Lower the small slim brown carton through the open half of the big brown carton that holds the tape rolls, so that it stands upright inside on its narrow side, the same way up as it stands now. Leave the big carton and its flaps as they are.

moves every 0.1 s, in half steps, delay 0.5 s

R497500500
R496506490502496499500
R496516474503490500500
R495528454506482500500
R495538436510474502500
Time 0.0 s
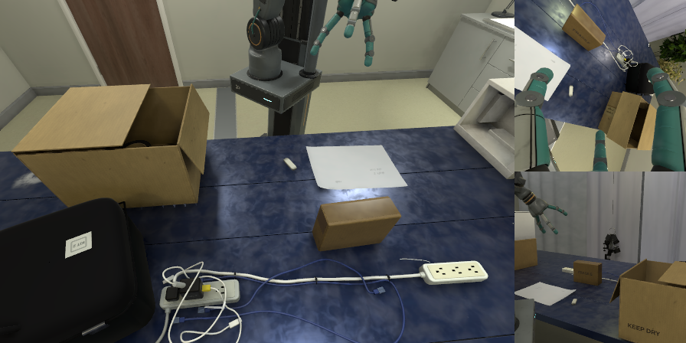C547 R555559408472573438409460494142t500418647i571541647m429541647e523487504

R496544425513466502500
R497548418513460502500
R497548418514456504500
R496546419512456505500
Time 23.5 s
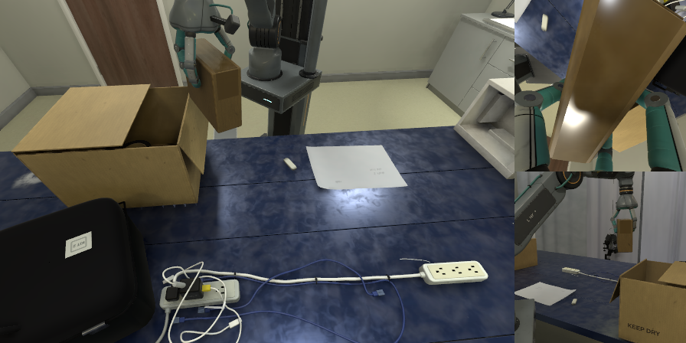C547 R468561380491600500407491464056t500448647i529516646m489520644e493511455

R419514525500512500500
R443514517
R470510508
hold
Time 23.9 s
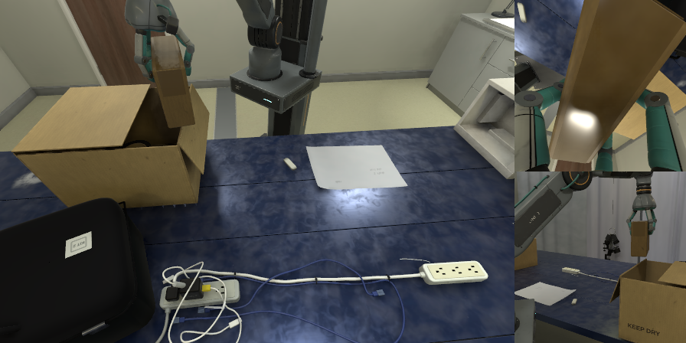C547 R445562387490599502402491485056t500448647i529516646m489520644e482513457

hold
hold
hold
hold
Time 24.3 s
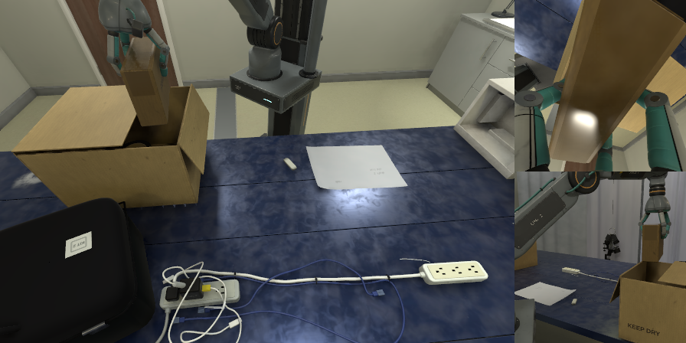C547 R432564392490599503401491492056t500448647i529516646m489520644e474516457

hold
hold
R497500497
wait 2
R497498500
hold
R497508500
R497524500499502498500
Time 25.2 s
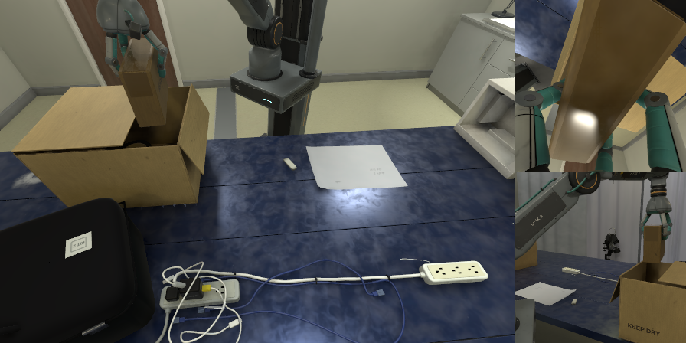C547 R431564392490599503401490492056t500448647i529516646m489520644e473516457

R496550501
R496576501497500500500
R494598500
R493612498
R493614498
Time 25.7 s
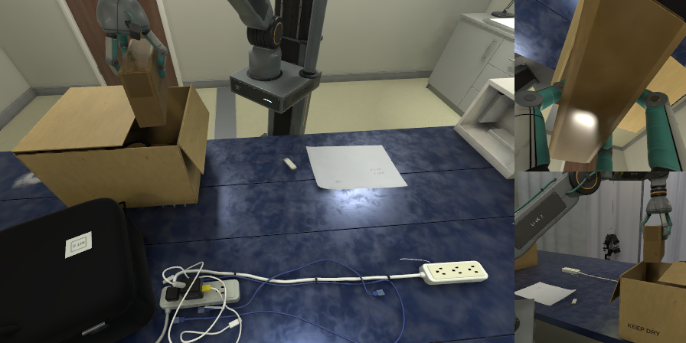C547 R431565391490599503401490492056t500448647i529516646m489520644e473517457

R492606499497500500500
R493594498
R493584498
R492578497
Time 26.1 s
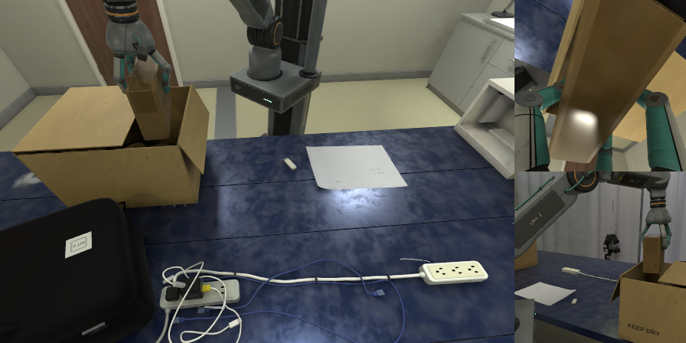C547 R431577391490599502401490493056t500448647i529516646m489520644e474515459

R493574498497502500500
R493574498
R496570498499504498500
R499566498499504496500
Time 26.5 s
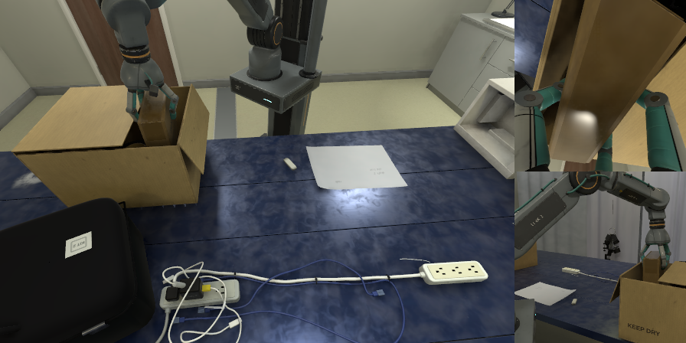C547 R430596391489599502401490493056t500448647i529516646m489520644e473517457

R500558497
R499548498499502496500
R499538498499500496500
R497530500
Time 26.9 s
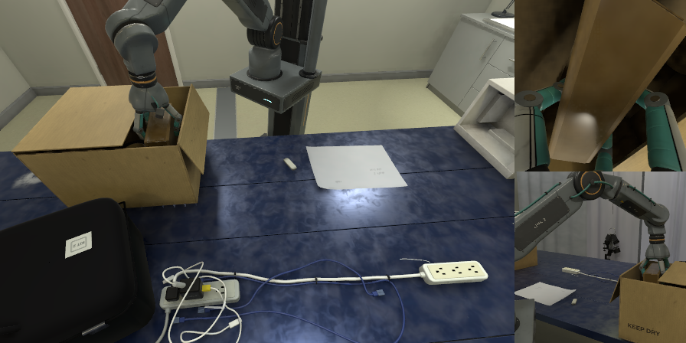C547 R429610391489599501401489494056t500448647i529516646m489520644e471521454

R497524500
R497516500
hold
hold
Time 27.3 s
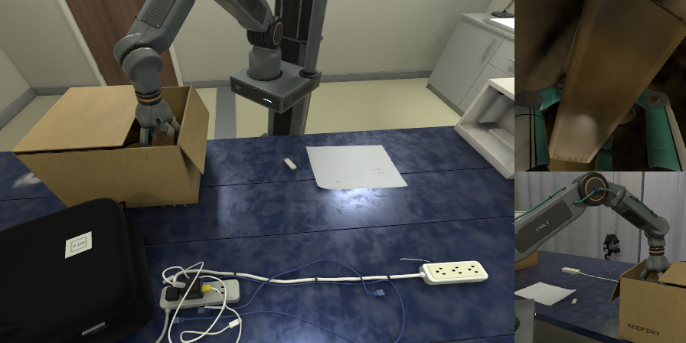C547 R429621390491600501400491496056t500448647i529516646m489520644e469525452

hold
R497502500t501526495i499496499m505475492
Rt500509499i500499500m503493498
Rt500499500i501500500m499500500
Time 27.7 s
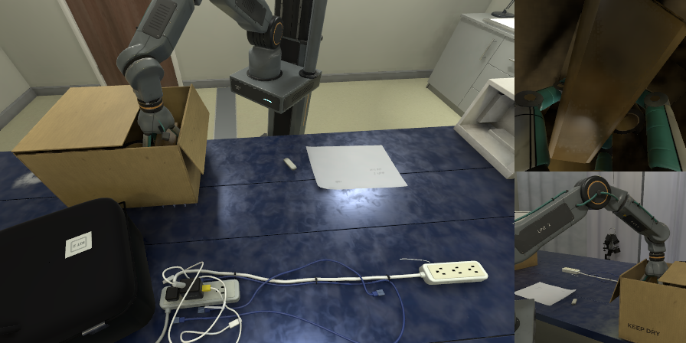C547 R429626390492600501400492496056t500448647i529516646m489520644e468528450

Rt500497500i503501500m497501500
Rt500496500i505502500m495501500
Rt500485500i523512500m470510502
Rt500484500i526514499m459515501
Rt500492500i519510499m461510500
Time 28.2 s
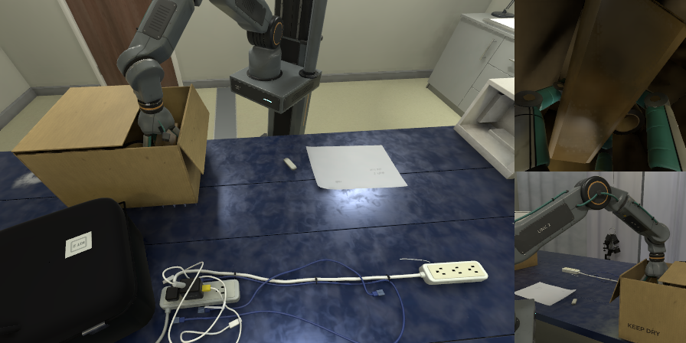C547 R429626390492600500400492496058t500447647i529517646m489521644e468528450

Rt500503500i505503500m482501500
Rt500509500i498499500m497496500
Rt500510500m503496501
hold
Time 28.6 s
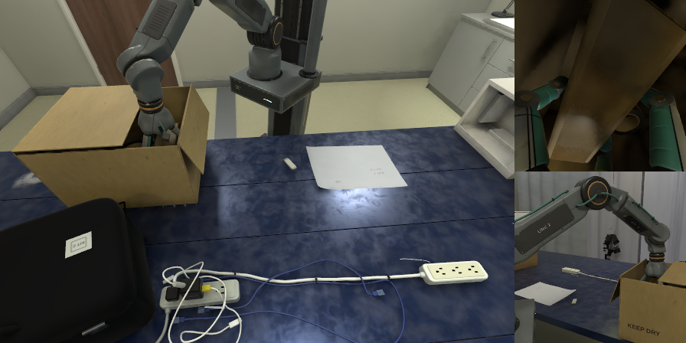C547 R429626390492600500400492496082t500437647i541523647m474527646e468528450

hold
Rt500501500
hold
hold
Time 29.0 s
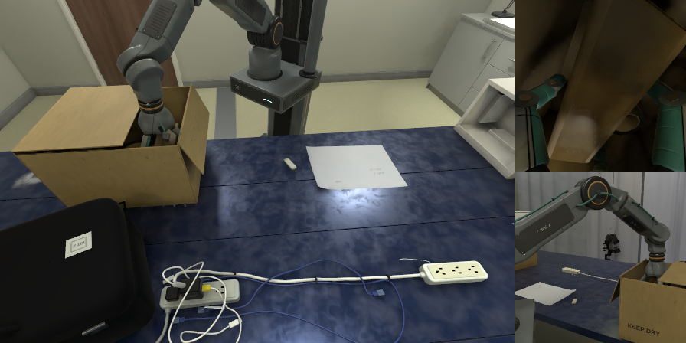C547 R429626390492600500400492496106t500437647i551529646m448531646e468528450

hold
R497484500
R497466500501500502500
R496442501500498503500
R496430501500496503500
R497424503500494503500
R497422503501496502500
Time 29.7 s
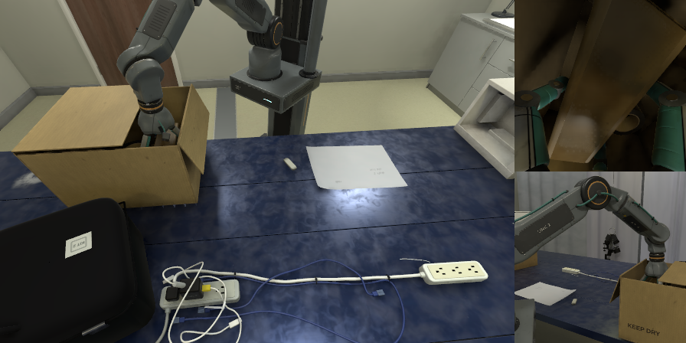C547 R429626390492600500400492496100t500442647i551529646m450529647e468528450

R500422503
R501420502
R504418502
R503414500
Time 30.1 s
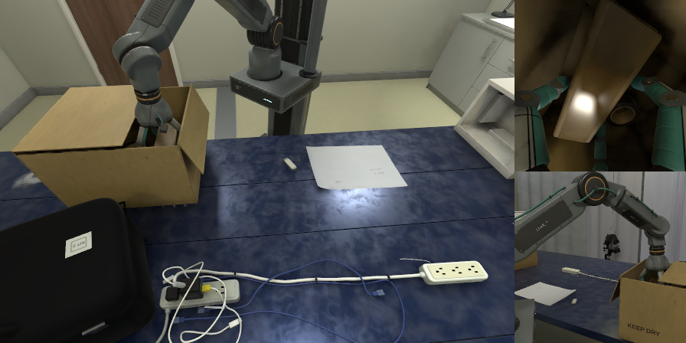C547 R429617390491600500401491495100t500442647i551529646m450529647e469524453

R499402498502502499500
R492392494502504496500
R492392494
R492402494499504496500
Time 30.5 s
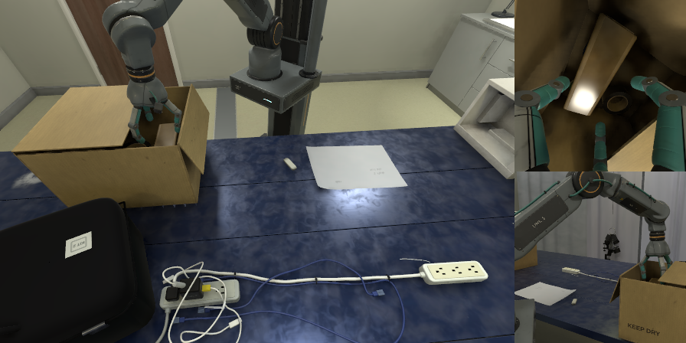C547 R429603391490600500401490493100t500442647i551529646m450529647e471519456

R495424497
R496446498
R497472500502502499500
hold
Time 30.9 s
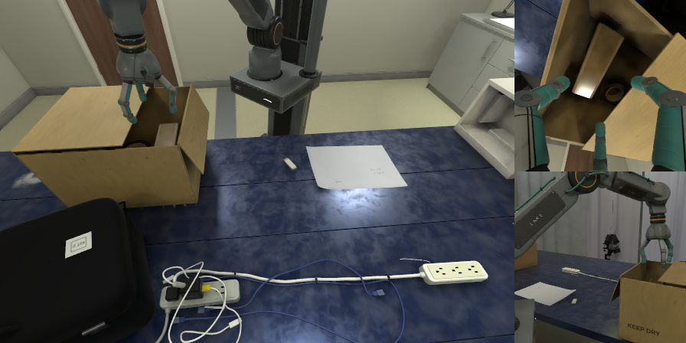C547 R430586391491600501401491494100t500442647i551529646m450529647e473516458

hold
hold
hold
hold
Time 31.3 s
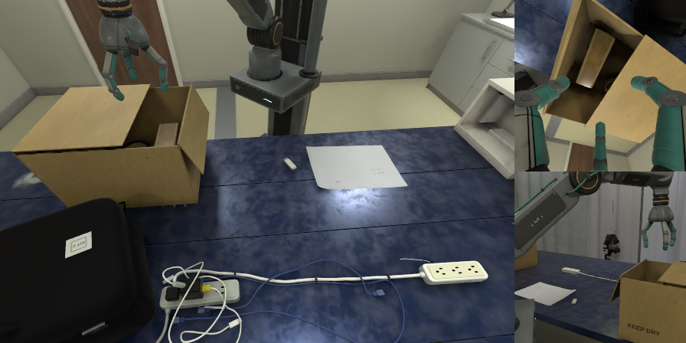C547 R429571390492600500400492495100t500442647i551529646m450529647e472517458

hold
hold
hold
hold
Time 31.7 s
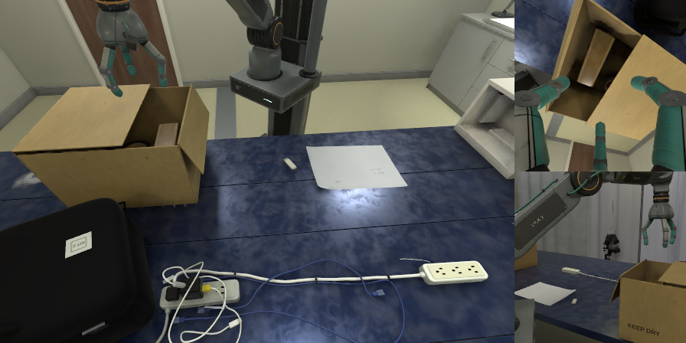C547 R429570390493600501400493496100t500442647i551529646m450529647e472518457

hold
hold
hold
hold
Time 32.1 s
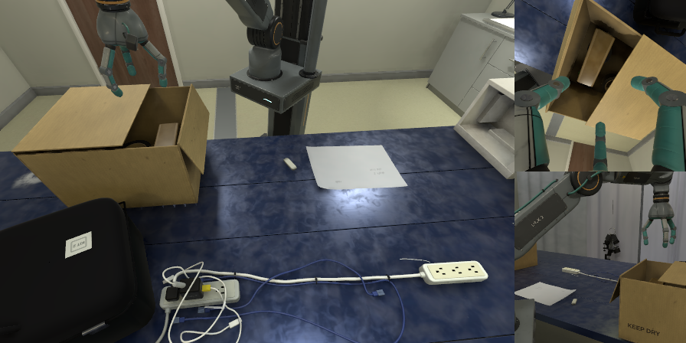C547 R429570390493600501400493496100t500442647i551529646m450529647e472518457

hold
hold
hold
hold
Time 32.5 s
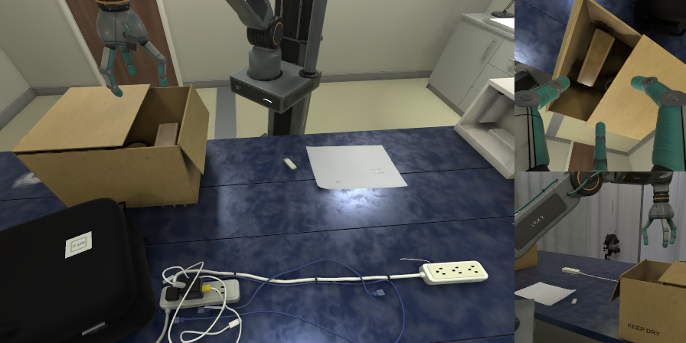C547 R429570390493600501400493496100t500442647i551529646m450529647e472518457

done
